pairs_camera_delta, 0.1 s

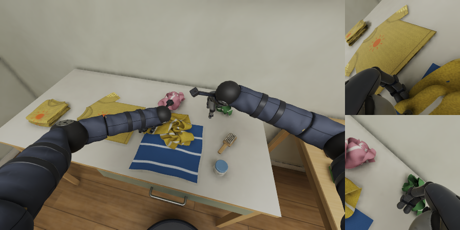R 171 -19 668, 0 66 75, 16 -74 65, 43, tips 15 18 124, 24 76 125, 6 76 125, -10 40 66, -22 39 60. L -126 82 775, 0 66 75, 88 35 -31, 18, tips 16 -33 123, 23 -65 124, 6 -66 124, -10 -40 59, -21 -40 54. Base. Head 0 49. Camera 653, 0 -66 -75

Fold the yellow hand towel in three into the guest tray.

R: position x=+0 y=+0 z=+0 grip=+1 thumb thumb_x=+0 thumb_y=+0 thumb_z=+0 index index_x=+0 index_y=+0 index_z=+0 middle middle_x=+0 middle_y=+0 middle_z=+0 ring ring_x=+0 ring_y=+0 ring_z=+0 little little_x=+0 little_y=+0 little_z=+0 | L: position x=+0 y=+0 z=+0 rotation rx=+0.0 ry=+0.0 rz=+0.0 grip=-3 thumb thumb_x=+0 thumb_y=-3 thumb_z=+0 index index_x=+0 index_y=+3 index_z=+0 middle middle_x=+0 middle_y=+3 middle_z=+0 ring ring_x=+0 ring_y=-1 ring_z=-1 little little_x=+0 little_y=-1 little_z=-2 | base forward=+0 left=+0 turn_left=+0.0
